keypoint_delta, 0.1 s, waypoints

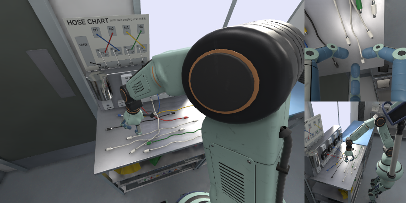R -95 536 334, -8 100 -2, -46 -5 -89, 28, tips 0 -22 132, 19 11 133, -19 11 133. Base. Head -15 45. Camera 696, 0 71 71, 100 0 0

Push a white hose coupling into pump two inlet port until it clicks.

R492575463500502500498500491t500499499i500500500m499500500 B500500500 E499500
